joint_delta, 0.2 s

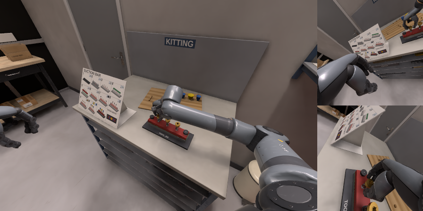R joints 38 57 -41 118 41 -76 49, 590 -164 956, -1 -1 -100, 99 17 -1, 30, tips 17 23 123, 26 69 124, 6 70 123, -13 41 59. L joints 76 126 -60 142 105 -51 25, 450 300 1129, 0 0 -100, -96 29 0, 32, tips 17 -22 124, 26 -71 124, 6 -71 124, -13 -40 67. Torso joints 645. Base. Head -17 38. Camera 132 -26 1412, 75 -23 -62, -29 -96 0

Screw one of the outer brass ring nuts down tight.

R506545532463719619168501t500500500i500501500m500501501r500499506 L500499500500499500500499t500500500i500500500m500500500r500500499 B500500500
